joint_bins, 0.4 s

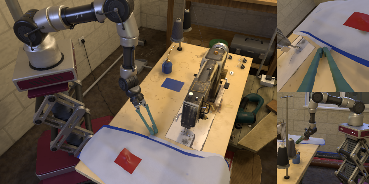R joints 22 71 -11 112 -143 44 32, 454 -405 20, 23 -72 -65, -97 -10 -23, 0. Torso joints 280. Camera 264 -966 856, 16 70 -70, 96 -28 -5

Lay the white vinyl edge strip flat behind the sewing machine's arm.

133 125 126 125 125 123 126 0 128
